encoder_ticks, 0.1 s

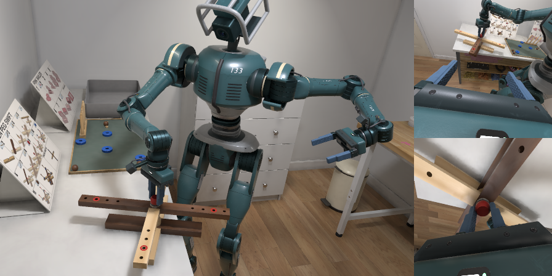R joints 64 8 -67 69 -121 97 76, 520 -21 128, 0 0 -100, -37 -93 0, 31. L joints 89 136 -100 113 -24 77 -96, 208 426 303, 49 -79 -37, -85 -53 0, 110. Torso joints 460. Base. Camera 1284 442 796, -83 -34 -44, -42 90 10
2781,2135,1284,2834,674,3156,2909,31,3060,3592,907,3336,1774,2927,953,110,460,0,0,2048

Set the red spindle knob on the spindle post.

2757,2120,1323,2821,634,3172,3190,0,3059,3590,908,3335,1774,2927,954,110,460,0,0,2048
